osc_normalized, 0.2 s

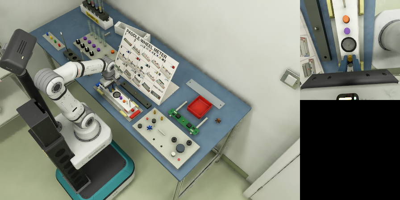R 303 34 44, 0 0 -100, -100 0 0, 15. Base. Camera -207 -819 1356, 39 40 -83, 72 -69 0

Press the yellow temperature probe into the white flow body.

[0.000, 0.000, -0.006, 0.000, 0.000, 0.000, 0.46, 0.000, 0.000, 0.000]
